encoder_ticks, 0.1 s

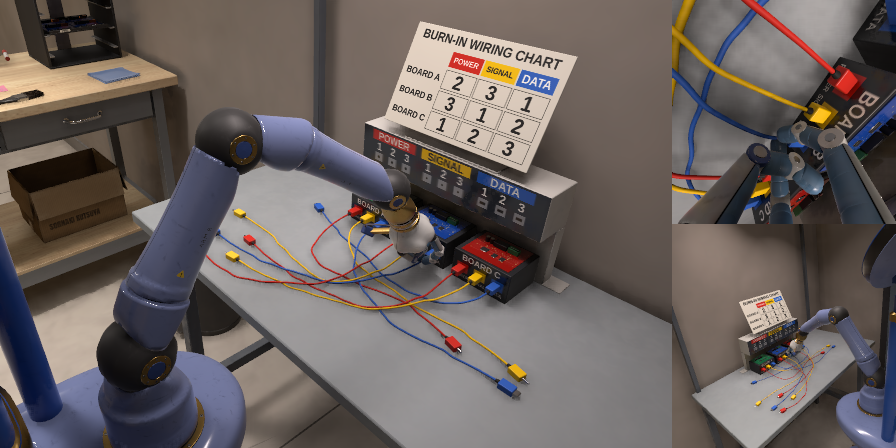R joints -3 28 -14 97 24 26 -26, 663 -59 894, 53 0 -85, 85 0 53, 12, tips 0 28 101, 6 -4 139, -6 -3 139. Torso joints 415. Base. Camera -134 -618 1569, 59 61 -53, 73 -68 3
2012,2362,1892,3150,2317,2346,1752,12,0,28,101,6,-4,139,-6,-3,139,415,0,0,2048

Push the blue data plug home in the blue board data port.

2012,2347,1894,3174,2318,2336,1748,16,0,27,100,-10,-2,130,10,-1,130,415,0,0,2048
